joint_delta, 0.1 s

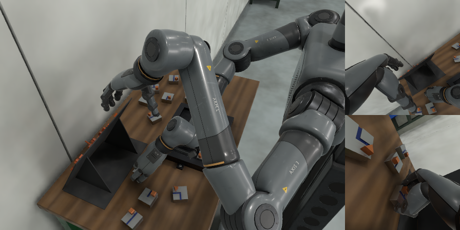R joints 80 -9 -98 61 34 -40 31, 518 326 28, 49 -11 -87, 21 98 0, 41, tips 17 18 123, 26 75 124, 6 75 125, -13 41 59. L joints 21 75 16 126 76 -99 37, 494 354 375, 0 0 -100, -100 0 0, 96, tips 17 13 122, 29 -106 123, 6 -107 125, -18 -107 121. Torso joints 688. Base. Camera 194 770 836, 30 -65 -70, -91 -41 -1

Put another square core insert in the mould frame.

R528552520590499437540485t504541486i498479495m500478493r500501498 L499500500502499500502500 T501 B500500500
